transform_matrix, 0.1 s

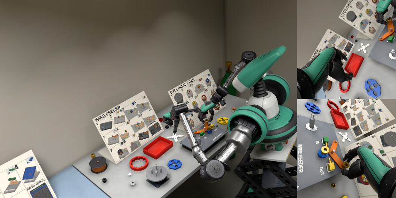R 406 -15 77, 0 -1 -100, 81 58 -1, 27, tips 14 26 124, 24 68 125, 6 68 125, -10 41 60, -22 41 54. L 454 305 206, 17 5 -98, -76 64 -10, 33, tips 15 -14 124, 15 -79 126, 7 -44 74, -10 -41 66, -21 -39 59. Base. Camera -352 1464 1169, 56 -68 -48, -81 -58 -12
right matrix: -0.585 0.811 -0.004 0.406 0.811 0.585 -0.009 -0.015 -0.005 -0.009 -1.000 0.077; gripper: 0.027; thumb: 0.014 0.026 0.124; index: 0.024 0.068 0.125; middle: 0.006 0.068 0.125; ring: -0.010 0.041 0.060; little: -0.022 0.041 0.054
left matrix: -0.624 -0.763 0.168 0.454 -0.768 0.639 0.045 0.305 -0.142 -0.101 -0.985 0.206; gripper: 0.033; thumb: 0.015 -0.014 0.124; index: 0.015 -0.079 0.126; middle: 0.007 -0.044 0.074; ring: -0.010 -0.041 0.066; little: -0.021 -0.039 0.059
base: 0.000 0.000 0.000

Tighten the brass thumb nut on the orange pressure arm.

right matrix: -0.845 0.534 -0.007 0.406 0.534 0.845 -0.001 -0.015 0.005 -0.004 -1.000 0.077; middle: 0.006 0.067 0.125; ring: -0.009 0.039 0.063; little: -0.021 0.040 0.058
left matrix: -0.624 -0.763 0.168 0.454 -0.768 0.639 0.047 0.305 -0.143 -0.100 -0.985 0.206; thumb: 0.015 -0.013 0.125; index: 0.015 -0.080 0.126; middle: 0.007 -0.044 0.073
